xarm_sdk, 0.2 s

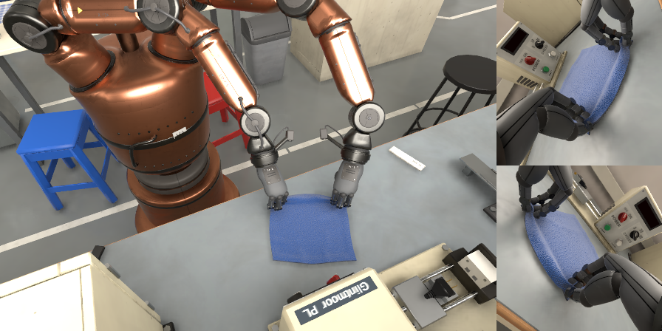R 523 220 15, 4 0 -100, 100 -5 4, 4, tips 12 28 105, 18 44 106, 3 44 106, -11 39 102. L 576 357 14, 3 -2 -100, -73 68 -4, 3, tips 12 -29 105, 18 -46 106, 4 -45 106, -11 -40 103. Camera 881 20 670, -59 21 -78, 38 92 -4
right.set_servo_cartesian([522.7, 220.0, 15.2, 178.0, -0.3, 87.0])
right.set_gripper_position(39)
right.move_thumb(12.3, 27.6, 104.9)
right.move_index(18.3, 44.1, 105.8)
right.move_middle(3.5, 43.7, 106.0)
right.move_ring(-10.7, 38.7, 102.1)
left.set_servo_cartesian([575.6, 356.7, 14.5, -178.0, 0.4, -133.0])
left.set_gripper_position(35)
left.move_thumb(12.1, -29.3, 104.6)
left.move_index(17.8, -45.7, 105.9)
left.move_middle(3.8, -44.8, 106.1)
left.move_ring(-10.6, -39.7, 102.6)

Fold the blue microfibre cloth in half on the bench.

right.set_servo_cartesian([521.5, 218.3, 13.7, 178.2, 0.0, 86.9])
right.set_gripper_position(0)
right.move_thumb(12.3, 30.6, 103.9)
right.move_index(17.2, 40.1, 104.9)
right.move_middle(3.5, 40.7, 105.0)
right.move_ring(-10.6, 37.8, 101.7)
left.set_servo_cartesian([574.8, 358.7, 13.0, -178.3, 0.4, -132.8])
left.set_gripper_position(0)
left.move_thumb(13.1, -35.3, 104.6)
left.move_index(17.8, -39.7, 104.9)
left.move_middle(3.8, -43.8, 105.1)
left.move_ring(-10.6, -38.1, 101.7)
